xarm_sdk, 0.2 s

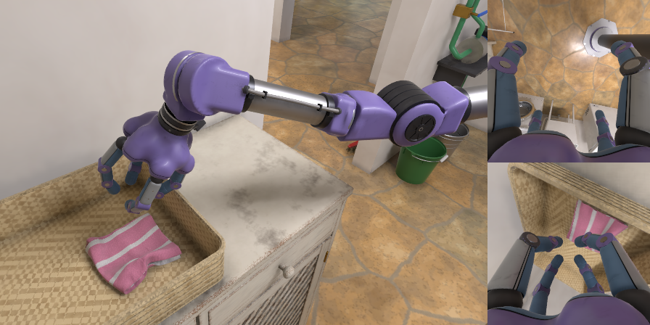R 934 -272 1147, 50 -11 -86, 0 99 -12, 40, tips 0 -30 179, 30 0 179, 0 30 179, -30 0 179. L 328 363 1309, 0 0 -100, 0 -100 0, 195, tips 0 110 179, 110 0 179, 0 -110 179, -110 0 179. Camera 851 246 1632, -19 -74 -64, -98 22 4
right.set_servo_cartesian([933.6, -272.2, 1146.8, -171.8, 29.6, -175.8])
right.set_gripper_position(174)
right.move_thumb(0.0, -29.9, 178.9)
right.move_index(29.6, -0.2, 178.9)
right.move_middle(0.1, 29.8, 179.0)
right.move_ring(-30.0, -0.4, 178.9)
left.set_servo_cartesian([328.5, 363.4, 1308.7, 180.0, 0.0, 0.0])
left.set_gripper_position(850)
left.move_thumb(0.0, 109.8, 178.8)
left.move_index(109.9, 0.0, 178.8)
left.move_middle(0.0, -109.9, 178.8)
left.move_ring(-109.9, 0.0, 178.8)

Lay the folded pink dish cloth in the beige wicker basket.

right.set_servo_cartesian([923.5, -280.9, 1153.5, -169.1, 26.5, -161.0])
right.move_index(30.2, -0.2, 178.9)
right.move_middle(0.2, 29.9, 178.9)
right.move_ring(-30.1, -0.4, 178.9)
left.set_servo_cartesian([328.6, 363.5, 1308.7, 180.0, 0.0, 0.0])
